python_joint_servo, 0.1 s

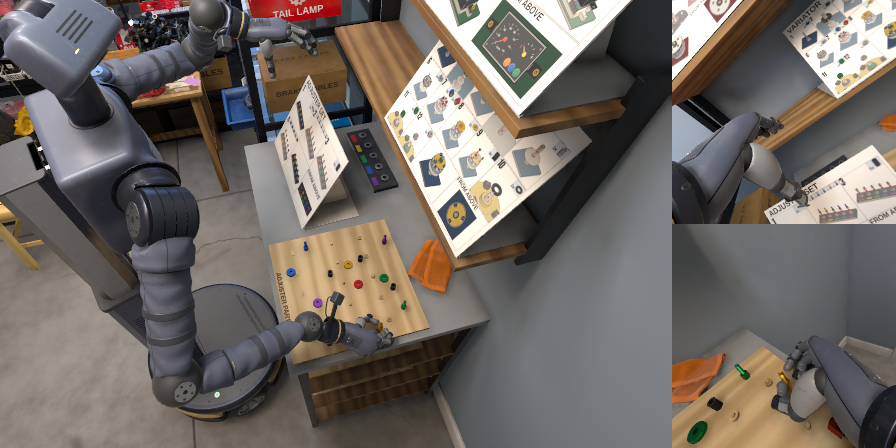R joints -32 32 8 102 -32 -32 144, 413 -491 29, 79 14 -59, 17 -99 0, 8, tips 18 30 106, 18 63 108, 6 44 74, -10 40 66, -21 39 59. L joints 73 25 -41 125 42 -100 47, 511 45 492, 38 -15 -91, -85 34 -41, 96, tips 15 12 123, 21 -106 124, 4 -106 125, -13 -107 122, -28 -104 102. Torso joints 790. Base. Camera 74 -769 1082, 33 48 -81, 82 -57 -1
right.servo_j([-0.553, 0.566, 0.136, 1.772, -0.553, -0.557, 2.522])
right.gripper.move(0.008)
right.move_thumb(0.018, 0.030, 0.106)
right.move_index(0.018, 0.063, 0.108)
right.move_middle(0.006, 0.044, 0.074)
right.move_ring(-0.010, 0.040, 0.066)
right.move_little(-0.021, 0.039, 0.059)
left.servo_j([1.270, 0.429, -0.716, 2.183, 0.733, -1.745, 0.814])
left.gripper.move(0.096)
left.move_thumb(0.015, 0.012, 0.123)
left.move_index(0.021, -0.106, 0.124)
left.move_middle(0.004, -0.106, 0.125)
left.move_ring(-0.013, -0.107, 0.122)
left.move_little(-0.028, -0.104, 0.102)
torso.move(0.790)
base.move(0.000, 0.000, 0.000)

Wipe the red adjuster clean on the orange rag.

right.servo_j([-0.598, 0.602, 0.148, 1.844, -0.498, -0.607, 2.493])
right.gripper.move(0.009)
right.move_thumb(0.018, 0.030, 0.107)
right.move_index(0.018, 0.064, 0.108)
right.move_little(-0.021, 0.040, 0.060)
left.servo_j([1.270, 0.429, -0.716, 2.184, 0.733, -1.746, 0.814])
